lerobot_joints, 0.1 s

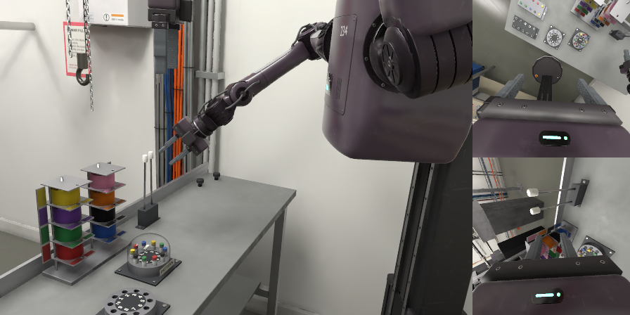R joints 36 93 -71 111 -9 -21 8, 507 -438 1063, 72 -3 -69, -68 8 -72, 36. L joints 160 -4 -136 95 -28 65 -163, 443 -31 1364, 0 0 -100, 0 -100 0, 110. Torso joints 919. Base. Camera 312 738 1424, -1 -96 -29, -100 -1 6
{"right_j1.pos": 35.9, "right_j2.pos": 92.7, "right_j3.pos": -71.1, "right_j4.pos": 111.5, "right_j5.pos": -8.7, "right_j6.pos": -20.7, "right_j7.pos": 8.4, "right_grip.pos": 33, "left_j1.pos": 159.6, "left_j2.pos": -4.0, "left_j3.pos": -136.0, "left_j4.pos": 94.8, "left_j5.pos": -27.7, "left_j6.pos": 65.0, "left_j7.pos": -162.5, "left_grip.pos": 100, "t1.pos": 918.7, "forward.pos": 0.0, "left.pos": 0.0, "turn_left.pos": 0.0}

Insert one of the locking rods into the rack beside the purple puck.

{"right_j1.pos": 38.6, "right_j2.pos": 92.3, "right_j3.pos": -68.0, "right_j4.pos": 108.7, "right_j5.pos": -18.0, "right_j6.pos": -19.6, "right_j7.pos": 32.7, "right_grip.pos": 33, "left_j1.pos": 159.6, "left_j2.pos": -4.0, "left_j3.pos": -136.1, "left_j4.pos": 94.8, "left_j5.pos": -27.7, "left_j6.pos": 65.0, "left_j7.pos": -162.5, "left_grip.pos": 100, "t1.pos": 918.7, "forward.pos": 0.1, "left.pos": -0.2, "turn_left.pos": 0.0}
